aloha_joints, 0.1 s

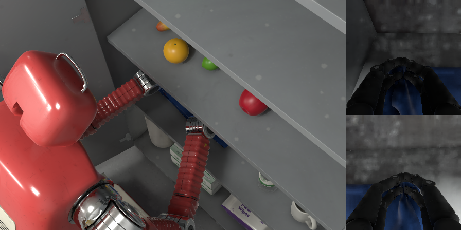R joints 37 5 -33 86 -20 -55 132, 707 -87 450, 80 -1 -60, -1 -100 0, 0, tips 18 -3 146, 18 6 147, -18 7 147, -18 -8 147. L joints 30 -2 -13 91 -12 -48 105, 706 148 448, 80 -2 -60, -3 -100 0, 0, tips 18 1 147, 18 -8 148, -18 -8 146, -18 8 146. Torso joints 145. Camera 30 -637 2071, 27 38 -88, 72 -69 -8
[0.521, -0.031, -0.220, 1.580, -0.208, -0.841, 1.832, 0.00, 0.018, 0.001, 0.147, 0.018, -0.008, 0.148, -0.018, -0.008, 0.146, -0.018, 0.008, 0.146, 0.648, 0.079, -0.569, 1.507, -0.350, -0.952, 2.300, 0.00, 0.018, -0.003, 0.146, 0.018, 0.006, 0.147, -0.018, 0.007, 0.147, -0.018, -0.008, 0.147, 0.145]

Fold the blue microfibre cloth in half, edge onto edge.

[0.521, -0.030, -0.220, 1.581, -0.207, -0.842, 1.831, 0.00, 0.018, -0.021, 0.131, 0.018, 0.028, 0.122, -0.018, 0.026, 0.123, -0.018, -0.027, 0.122, 0.648, 0.080, -0.569, 1.508, -0.348, -0.951, 2.298, 0.00, 0.018, 0.018, 0.131, 0.018, -0.030, 0.120, -0.018, -0.029, 0.121, -0.018, 0.028, 0.121, 0.145]
